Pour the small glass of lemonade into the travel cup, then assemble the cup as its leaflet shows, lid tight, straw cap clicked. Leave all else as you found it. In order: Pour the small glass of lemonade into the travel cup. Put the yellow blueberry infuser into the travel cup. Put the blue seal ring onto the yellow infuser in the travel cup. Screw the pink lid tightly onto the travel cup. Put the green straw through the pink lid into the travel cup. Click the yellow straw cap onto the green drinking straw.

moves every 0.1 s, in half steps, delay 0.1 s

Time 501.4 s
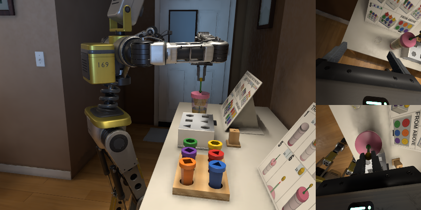C516 R556555570500600500598500478017e558512499 L524534637564577496494500400110e425521656

hold
R502502501
R502504501
R500506500
R500506500
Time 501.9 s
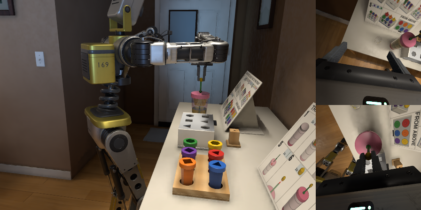C516 R556555570500600500598499478017e558512499 L524534637564577496494500400110e425521656

R500506500
R500506500
hold
hold
R500500500500502500540
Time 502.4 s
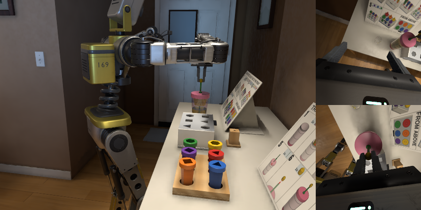C516 R556557570500600500598499478017e558513499 L524534637564577496494500400110e425521656

R500500500500502500540
R500500500500500500539
hold
hold
hold
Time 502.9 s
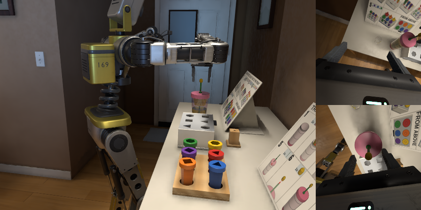C516 R556557570500600500597499477070e558513499 L524534637564577496494500400110e425521656

hold
R499494497
R498488495
R498474490502500501500
R496464485504500500500
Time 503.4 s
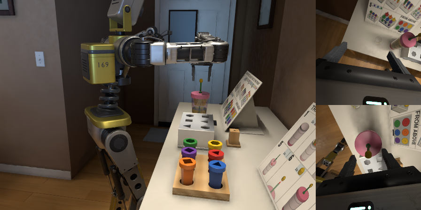C516 R556554569500600500597500478070e558512498 L524534637564577496494500400110e425521656

R494464475511500496500
R490472460518500495500
R487480449527500495500
R486486442532500493500
R486488442533500491500
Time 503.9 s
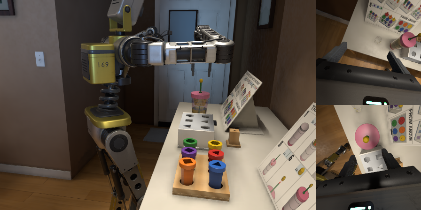C516 R554547558505598520597500477070e559512478 L524534637564577496494500400110e425521656

R486488442533500491500
R485488444530500492500
R488488447528500493500
R490490460522500495500
R494494475514500498500
